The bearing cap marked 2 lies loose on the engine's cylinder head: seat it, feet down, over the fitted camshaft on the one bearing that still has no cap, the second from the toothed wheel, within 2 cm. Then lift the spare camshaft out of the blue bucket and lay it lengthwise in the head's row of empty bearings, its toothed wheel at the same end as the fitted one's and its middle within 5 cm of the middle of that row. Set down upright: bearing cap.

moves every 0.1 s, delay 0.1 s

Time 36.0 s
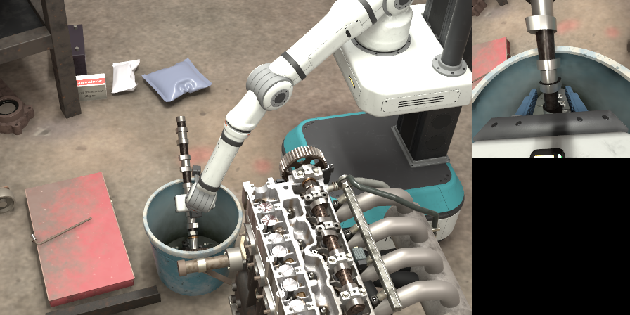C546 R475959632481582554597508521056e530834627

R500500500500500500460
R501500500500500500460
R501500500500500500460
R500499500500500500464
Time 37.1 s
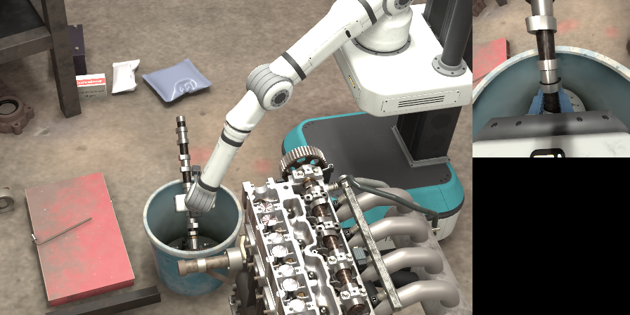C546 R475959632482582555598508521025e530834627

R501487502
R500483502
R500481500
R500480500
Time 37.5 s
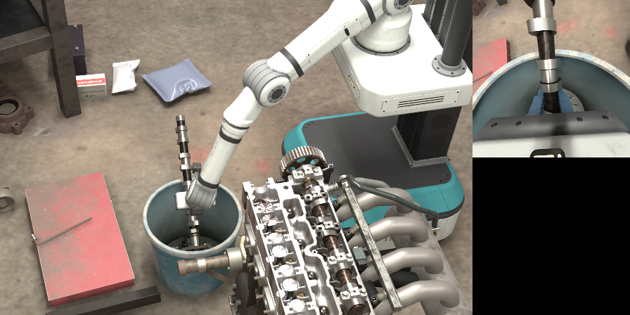C546 R475957632482583553597508521025e527828626

R500480500
R500480500
R500479499
R500474499
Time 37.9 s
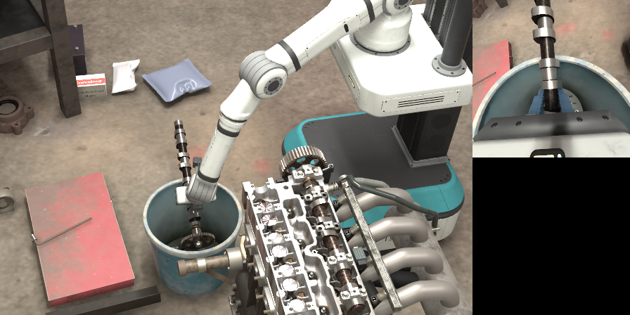C546 R476950632482583552598508520025e524818624

R499465499
R499454497
R499455497
R499462498
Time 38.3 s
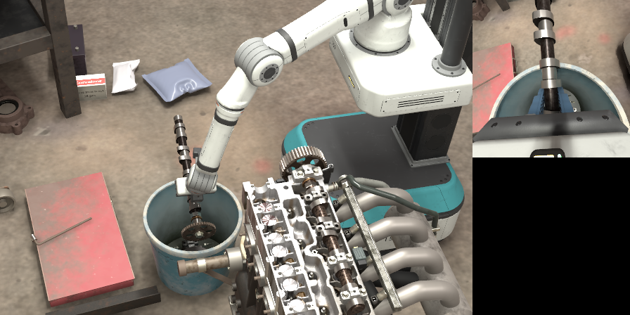C546 R476940632483584551598508520025e521807622

R500478500
R499487500
hold
hold
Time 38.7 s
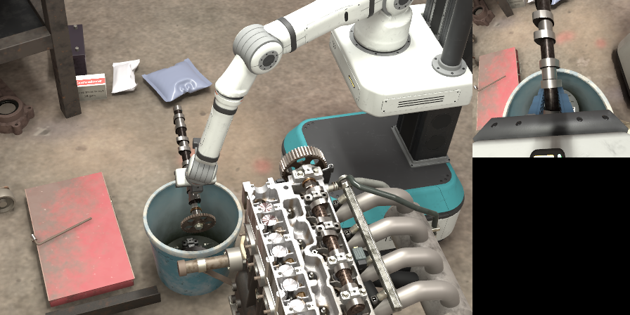C546 R476932631482584552598508520025e520799621

R501493499505500502500
R501493499506500502500
R500486499505498501500
R499472499503494500500
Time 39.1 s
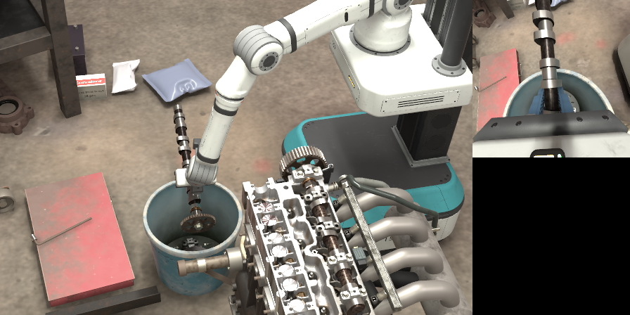C546 R476932631482583553598509520025e521800621

R499454498502490499500
R500442497503487499500
R500435494503485499500
R501432492503484499500
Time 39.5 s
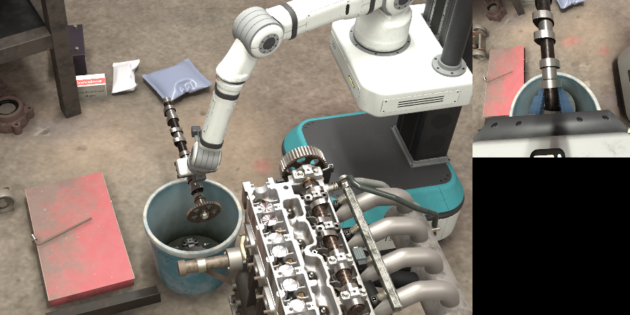C546 R476918630476585548594507535025e520782621

R501431490503482499500
R502432488503481499500
R503433486503480499500
R504433485503480499500
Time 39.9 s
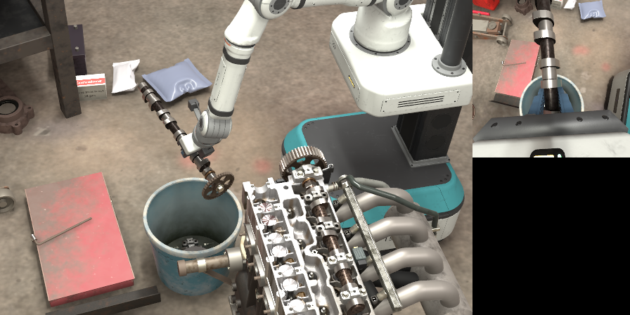C546 R476892626467586538580504560025e525755622

R504433485503480499500
R504433484502480499500
R504433483502480500500
R504433482502479500500
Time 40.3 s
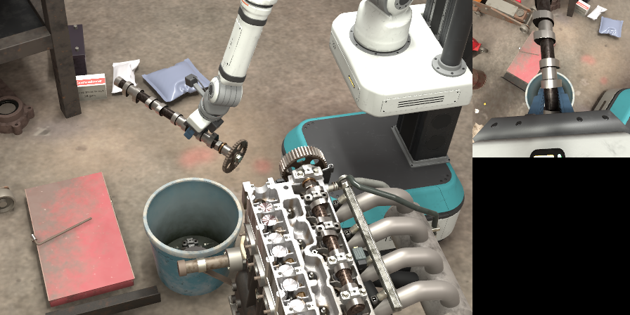C546 R479867620462589526557500582025e536731627

R504435481502479501500
R505440479502480501500
R506446478502481502500
R506450476502480502500
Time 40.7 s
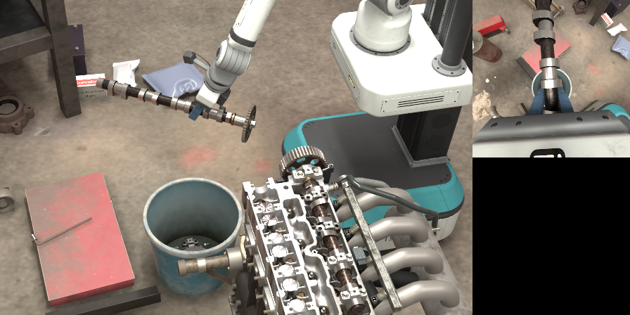C546 R482843613460591513527498596025e550714635

R506452475501480503500
R507455472501480503500
R508458470501480504500
R508460468501479504500
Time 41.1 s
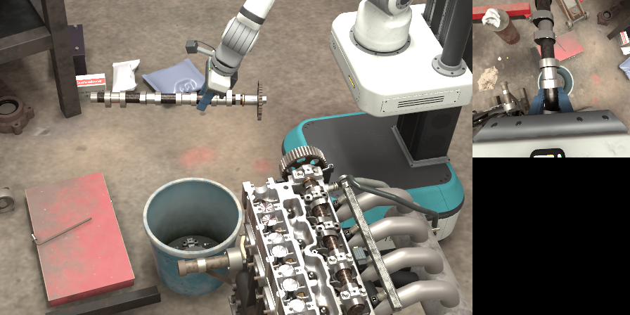C546 R486827603461592501496497600025e560705640

R510462465500478505500
R511465462499476505500
R513469458499475505500
R514473455499475505500
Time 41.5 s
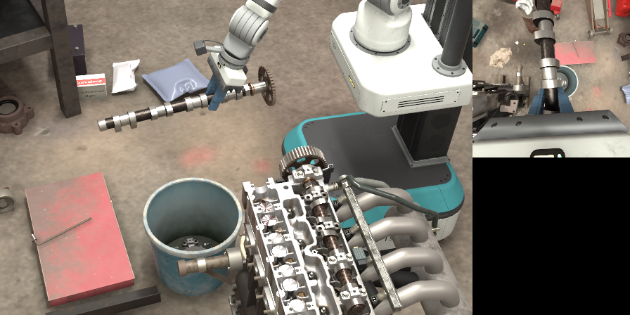C546 R492815589464593490461495592025e568700641

R515478452499476506500
R516482451498476507500
R517486450498475506500
R518489448498475506500
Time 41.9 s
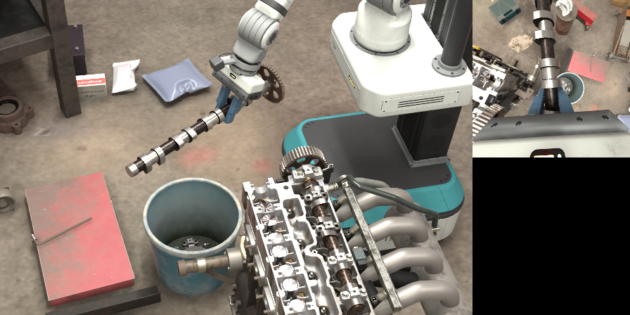C546 R500809570469593479429492570025e571700637

R518490447497475506500
R519491447497475505500
R520490447497475505500
R520490447496476505500
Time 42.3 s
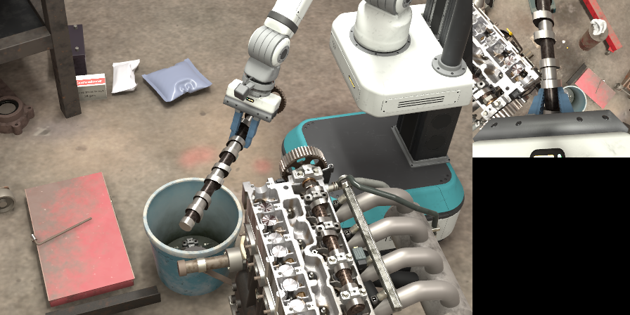C546 R509809550477593470408489536025e571704629

R521490447495476504500
R520490448496476503500
R519494450496479503500
R516500455495483503500
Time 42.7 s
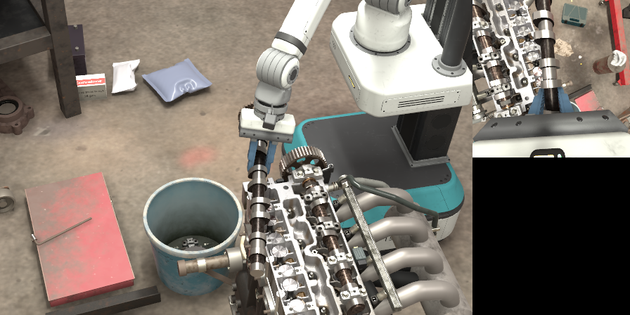C546 R519810529487593466401486498025e571711618

R512504464495489502500
R508507473495494501500
R505508479494497500500
R504508484
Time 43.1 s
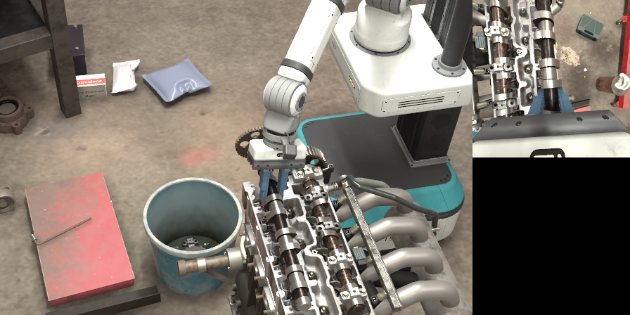C546 R525815515492593465404484479025e570719609

R501503489495500500500
R501496494
hold
R501489499
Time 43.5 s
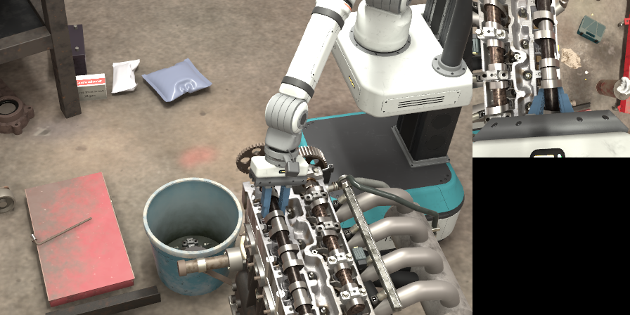C546 R526821510492593464404483478025e570724605

hold
R501495499493500499500
R502500498490500499500
R501504498491501499500
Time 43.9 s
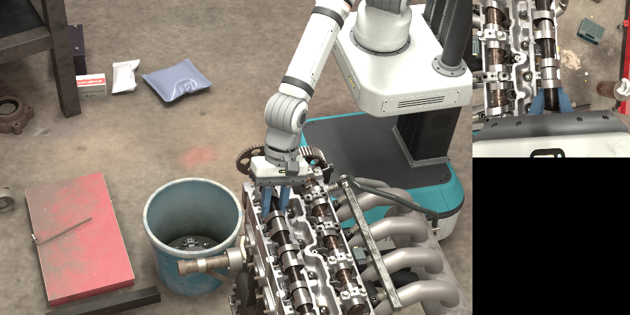C546 R526821510493592462404483478025e569724605

R500504499494501499500
R501501499494500499500
hold
hold
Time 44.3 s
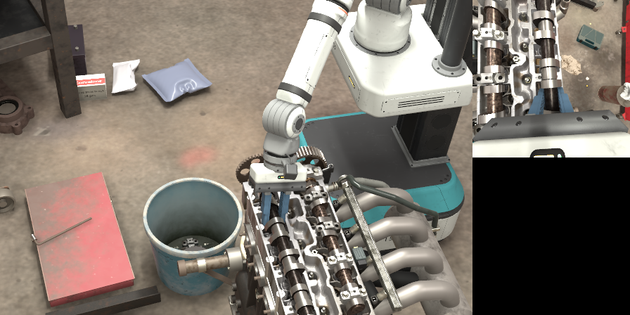C546 R526826509494589456404483479025e568725604

hold
hold
hold
R501492501495500499500
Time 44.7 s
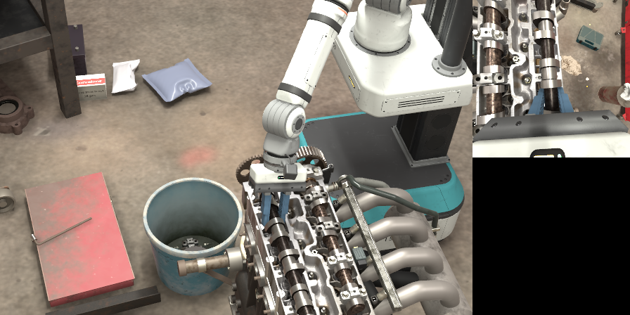C546 R526826509494589456404483479025e568725604

R502490500
R502489501495500500500
hold
R502491500
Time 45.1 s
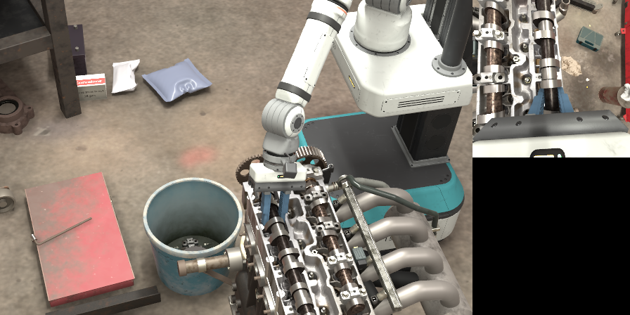C546 R526826509493589455404483480025e568724605

R501491500496500499500
hold
R501492500
R501493501497500500500
